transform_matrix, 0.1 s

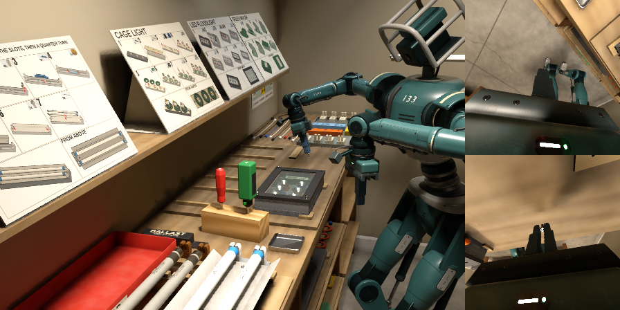R 281 -428 79, -26 16 -95, -50 -86 -1, 8. L 370 277 141, -1 1 -100, 0 -100 -1, 0. Base. Camera 947 1518 675, -17 -94 -29, -98 19 -2
right matrix: 0.825 -0.502 -0.259 0.281 -0.476 -0.865 0.161 -0.428 -0.304 -0.010 -0.952 0.079; gripper: 0.008
left matrix: 1.000 0.003 -0.007 0.370 0.003 -1.000 0.006 0.277 -0.007 -0.006 -1.000 0.141; gripper: 0.000
base: 0.000 0.000 0.000

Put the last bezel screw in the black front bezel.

right matrix: 0.788 -0.504 -0.354 0.291 -0.453 -0.864 0.220 -0.365 -0.417 -0.013 -0.909 0.091; gripper: 0.000
left matrix: 1.000 0.003 -0.007 0.370 0.003 -1.000 0.005 0.277 -0.007 -0.005 -1.000 0.141
